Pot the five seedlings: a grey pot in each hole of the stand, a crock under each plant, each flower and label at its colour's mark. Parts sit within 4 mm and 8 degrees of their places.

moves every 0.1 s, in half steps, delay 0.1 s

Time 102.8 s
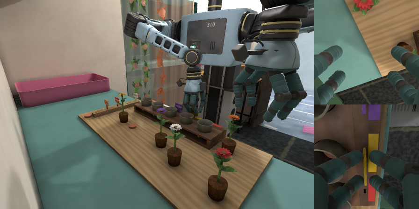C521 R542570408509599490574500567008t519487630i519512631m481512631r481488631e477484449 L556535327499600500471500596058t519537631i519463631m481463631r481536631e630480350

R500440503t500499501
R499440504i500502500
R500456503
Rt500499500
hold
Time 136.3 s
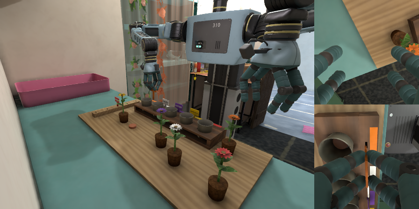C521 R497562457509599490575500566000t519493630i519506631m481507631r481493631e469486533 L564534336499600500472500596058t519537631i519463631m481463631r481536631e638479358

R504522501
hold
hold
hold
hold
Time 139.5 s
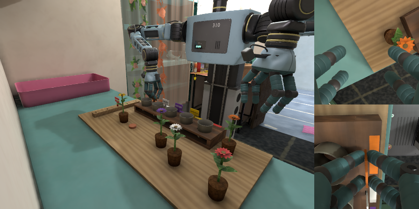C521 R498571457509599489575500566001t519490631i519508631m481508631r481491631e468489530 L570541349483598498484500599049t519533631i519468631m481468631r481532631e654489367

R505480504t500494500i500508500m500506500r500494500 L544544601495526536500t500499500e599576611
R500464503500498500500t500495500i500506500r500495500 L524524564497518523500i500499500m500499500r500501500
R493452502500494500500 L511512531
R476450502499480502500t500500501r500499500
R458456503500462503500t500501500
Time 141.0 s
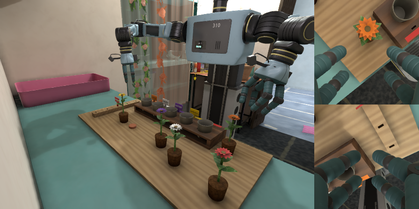C521 R461547460508600498470504595013t519485631i519515631m481514631r481486631e470482536 L575547362466594499496500600048t519532631i519468631m481468631r481532631e668499382

R407458507498414509500
R408458508498414509500
R410458509498416509500
R413460509498418509500e494482478
R424464508500430507500e494484478
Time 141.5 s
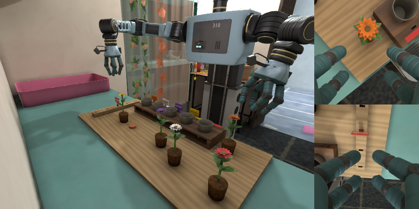C521 R441538462503600500421502561013t519485631i519515631m481514631r481486631e469480533 L575547362466594499496500600048t519532631i519468631m481468631r481532631e668499382

R442472506500446507500
R466482505499466504500
hold
R496498502
hold
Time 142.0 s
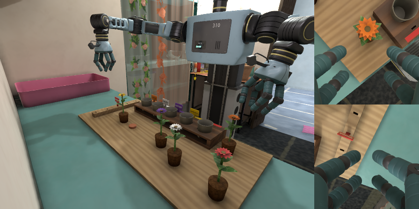C521 R433534463500600500408500539013t519485631i519515631m481514631r481486631e469478531 L575547362466594499496500600048t519532631i519468631m481468631r481532631e668499382

hold
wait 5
L502530501499500494500
L502562501501500488500
L500596503501500483500
L500612503500500480500
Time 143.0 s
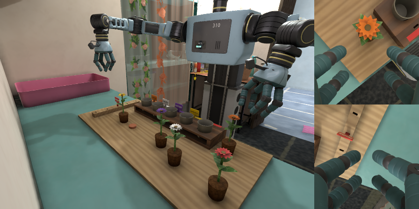C521 R433534463500600500408500539013t519485631i519515631m481514631r481486631e469478531 L575553362469595499496500600048t519532631i519468631m481468631r481532631e666497379

L500610503499500484500
L498596503t500494500i500506500m500505500r500495500
L486570502t500490500i500510500
L473546502t500496500i500505500r500495500
L459526501t500496500i500505500m500505500r500495500
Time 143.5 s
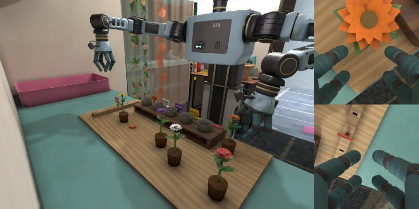C521 R433534462500600500408500539013t519485631i519515631m481514631r481486631e469478531 L574573362478597499496500600036t519525631i519473631m481472631r481528631e657493369

L454514501t500498500i500503500m500505500r500495500
L464504501m500505500r500495500
Lt500497500i500505499m500505499r500495499
L496498502t500501500i500500501m500501500r500499500
Lt500497500i500505499m500505499r500495499
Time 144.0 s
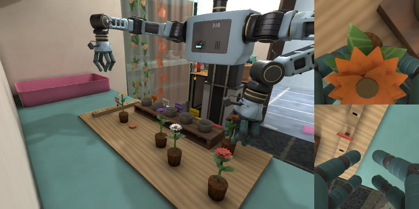C521 R433535462500600500408500539013t519485631i519515631m481514631r481486631e469478531 L566575362478598499496500600028t519522631i519478631m481478631r481522631e649491363

Lt500496500i500503500m500504500r500496500
Li500505500
Lt500496501m500503501r500496501
Lt500496501i500504501m500504501r500496501
Lt500496500i500504500r500496500
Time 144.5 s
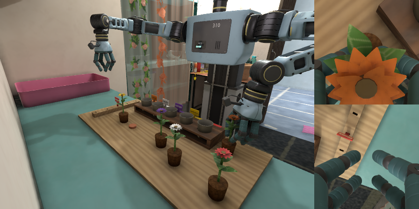C521 R433535462500600500408500539013t519485631i519515631m481514631r481486631e469478531 L567575362477597499496500600019t519518631i519483631m481482631r481517631e649491363

Lt500494500i500505500m500505500r500495500
Lt500494500i500505500m500506500r500495500
Lt500495500i500505500m500506500r500495500
Lt500494500i500505500m500505500r500495500
Lt500494500i500505500m500506500r500495500
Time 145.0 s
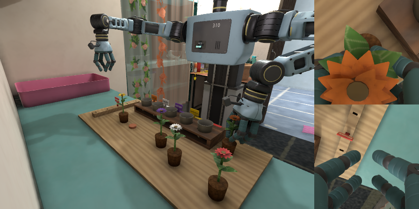C521 R433534463500600500408500539013t519485631i519515631m481514631r481486631e469478531 L567575362477597499496500600005t519510631i519489631m481489631r481511631e649491363

Lt500497500i500500499m500506500r500495500
Lt500498499i500503499m500501499r500499499
Lt500496497i500508496m500505497r500495497
Lt500495498i500510497m500505497r500494497
Lt500495498
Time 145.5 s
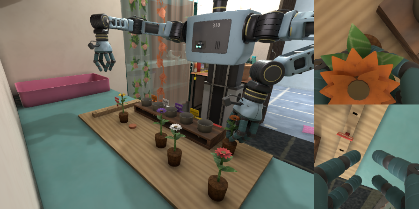C521 R433535463500600500408500539013t519485631i519515631m481514631r481486631e469478531 L567575362477597499496500600001t519507631i519490631m481494631r481507630e649491363

Lm500505498
hold
hold
L502468501
L502436501
L499394504
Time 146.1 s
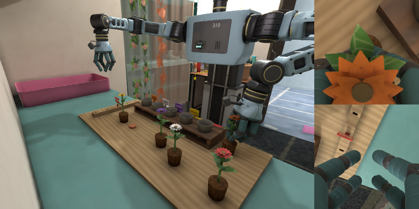C521 R433535462500600500408500539013t519485631i519515631m481514631r481486631e469478531 L567573362478597499496500600001t519507631i519490632m481494630r481506630e651491365

L490374513500504500500
L465380539500512500500
L437402570501522498500
L411438598501530498500
L396464614501534498500
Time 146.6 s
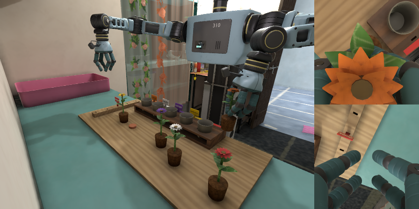C521 R434534463500600500408500539013t519485631i519515631m481514631r481486631e469478531 L560551369477597501503500600000t519507631i519490632m481494630r481506630e646487361

L390484622500536500500
L389494626502538501500
L390498628502538501500
L389498626502538501500
L388498628502538504500
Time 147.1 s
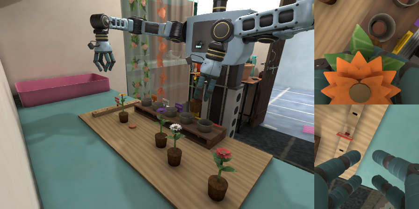C521 R433535463500600500408500539013t519485631i519515631m481514631r481486631e469478531 L537548393480598506529500596000t519507631i519490632m481494630r481506630e610479353

L388498628502538504500e331492534
L388498628502538504500e337496552
L389498626502538501500e346500567
L389498626503538502500
L389500626503538502500
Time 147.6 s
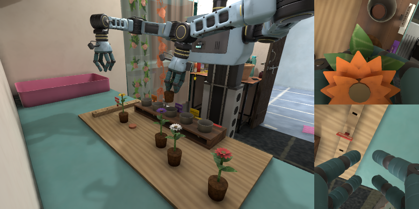C521 R433535463500600500408500539013t519485631i519515631m481514631r481486631e469479531 L514548419483598511553500585000t519507631i519490632m481494630r481506630e575478364

L391504623502536504500
L400510615502534504500
L423520592502528504500
L447526563502520504500
L473520532
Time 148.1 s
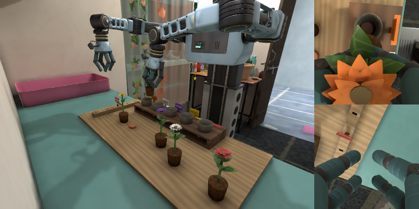C521 R433535463500600500408500539013t519485631i519515631m481514631r481486631e469479531 L493551442486598516572499569000t519507631i519490632m481494630r481506630e555484383

L490512513
hold
hold
hold
L503526500
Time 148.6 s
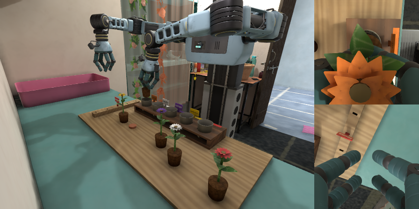C521 R433535463500600500408500539013t519485631i519515631m481514631r481486631e469479531 L490553445485597517574500567000t519507631i519490632m481494630r481506630e554485385

L503552500
L504572501
L504570501
L503560500
L503544500
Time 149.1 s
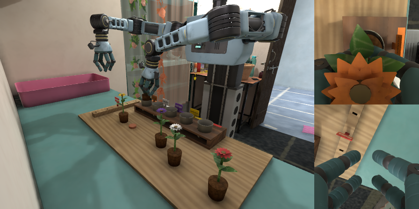C521 R433535463500600500408500539013t519485631i519515631m481514631r481486631e469479531 L490564445485597517574499567000t519507631i519490632m481494630r481506630e553491386

L503524500
hold
L503502500499500502500
L503502500
hold
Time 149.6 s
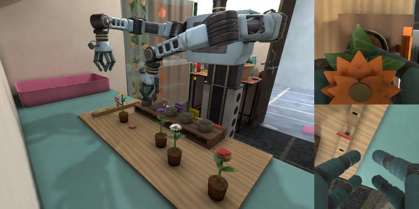C521 R433535463500600500408500539013t519485631i519515631m481514631r481486631e469479531 L490568445485597517574500567000t519507631i519490632m481494630r481506630e553493386

R503498500
L503504500t500498499i500504498m500503499r500498499
Lt500501500i500499500m500501500r500501500
Lt500502500i500498500m500498500r500502500
Lt500504500i500496500m500495500r500504500
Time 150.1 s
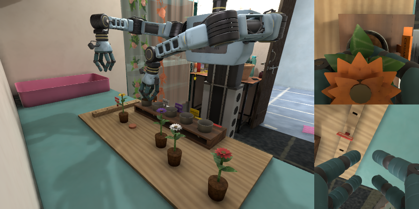C521 R433534463500600500408500539013t519485631i519515631m481514631r481486631e469479531 L490568445485597516574500567003t519508632i519489632m481494630r481507630e553493387

Lt500511500i500490500m500488501r500511501
L503502500t500511500m500483501r500516501
Li500493499m500484501r500515501
Li500497499m500493500r500506500
Lm500499500
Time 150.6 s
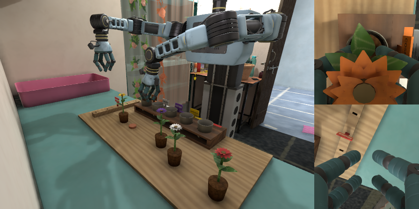C521 R433535463500600500408500539013t519485631i519515631m481514631r481486631e469479531 L490569445485597516574500567024t519520632i519480631m481479631r481521631e553493386

Lm500502500r500498500
hold
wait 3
L504498498
hold
hold
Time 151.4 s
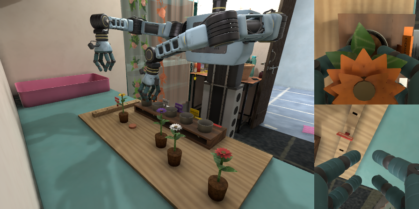C521 R433534463500600500408500539013t519485631i519515631m481514631r481486631e469479531 L490569445485597516574500567025t519520631i519480631m481480631r481520631e553493386

hold
L510494490t500506499i500494500m500494500r500506500
L519490482t500512499i500488500m500488500r500512500
L526482472t500511500i500489500
L527472471
L527454471
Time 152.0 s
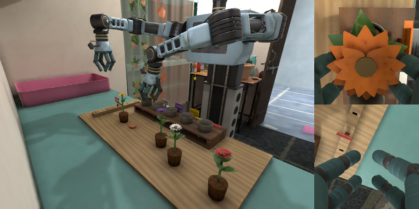C521 R433535463500600500408500539013t519485631i519515631m481514631r481486631e469479531 L493567442484597516574501567045t519531631i519470631m481470631r481530631e556491382

L525434474
L520412480
L516402479500498500500
L520418460500492500500e534452468
L528446431502484501500
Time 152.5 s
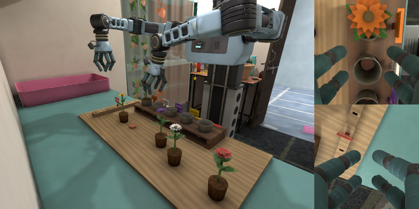C521 R433535463500600500408500539013t519485631i519515631m481514631r481486631e469479531 L497552437484597516574501568048t519532631i519468631m481468631r481532631e562482375

L539474396502478501500
L548488368502472504500
L554496353502468504500
L556498347502466504500
L556500347503466502500
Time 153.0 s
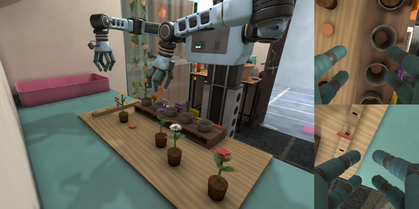C521 R433534462500600500408500539013t519485631i519515631m481514631r481486631e469479531 L505547413478596515560502580048t519532631i519468631m481468631r481532631e582480361

L556500347502466504500
L556502347502466504500e617508466
L556500347502466504500e611506476
L556500347502466504500e605510484
L556500347502466504500e596510493
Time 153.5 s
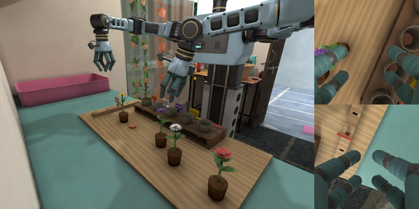C521 R433534463500600500408500539013t519485631i519515631m481514631r481486631e469478531 L516546381472595511540501592048t519532631i519468631m481468631r481532631e606482353

L557500350502466504500
L553500354502468504500
L545498378502472504500
L536500407500478503500
L522500444
